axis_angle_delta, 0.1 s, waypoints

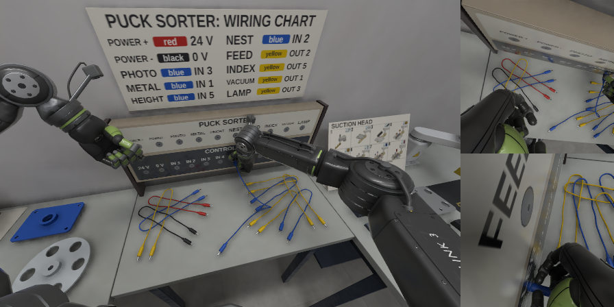R 594 120 135, 26 70 -67, 29 -71 -64, 1, tips 15 35 106, 19 57 109, 6 45 62, -10 43 55, -22 42 50. L 351 300 331, -4 -87 -49, -37 -44 82, 13, tips 17 -27 107, 17 -67 108, 6 -43 74, -10 -40 66, -22 -39 60. Base. Head 13 40. Camera 104 22 600, 75 17 -64, 23 -97 0

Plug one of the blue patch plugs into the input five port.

right position: 0.1 0.1 0.0; rotation: 0.13 -0.93 0.34 0.4; gripper: 1.3; thumb: 0.1 -0.9 -0.1; index: -0.2 1.2 -0.2; middle: 0.0 -0.1 0.5; ring: 0.0 -0.3 0.2; little: 0.0 0.0 0.2
left position: 0.1 0.1 0.0; rotation: 0.82 0.00 -0.58 0.8; gripper: 1.3; thumb: 0.0 0.0 0.0; index: -0.1 0.0 0.0; middle: 0.0 0.0 0.0; ring: 0.0 0.0 -0.1; little: 0.0 0.0 0.0
base: 0.0 0.0 0.0
head: -0.6 0.0
